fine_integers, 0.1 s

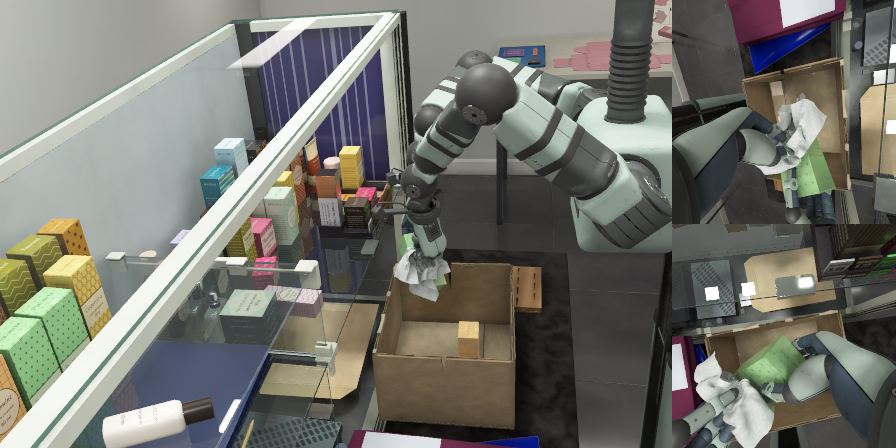R 446 -46 339, -25 72 -65, 46 -50 -74, 38, tips 13 15 104, 18 66 105, 3 66 105, -11 66 102. L 439 13 363, 38 -61 -69, 58 -43 70, 0, tips 8 -38 103, 18 -39 105, 3 -45 108, -10 -38 102. Base. Camera 269 1230 1093, 24 -85 -46, -97 -21 -11
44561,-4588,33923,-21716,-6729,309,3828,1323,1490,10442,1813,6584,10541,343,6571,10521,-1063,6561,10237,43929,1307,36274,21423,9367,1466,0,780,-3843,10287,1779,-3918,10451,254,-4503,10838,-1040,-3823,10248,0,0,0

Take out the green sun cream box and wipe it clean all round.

43732,-3929,34242,-20694,-9994,216,2385,1512,4607,9434,1743,4617,10132,372,5415,10225,-1041,6187,10198,43053,2876,36520,20671,8714,-483,0,1597,-6416,8873,1527,-2357,9635,447,-2913,9949,-1038,-3839,10243,-6,14,0
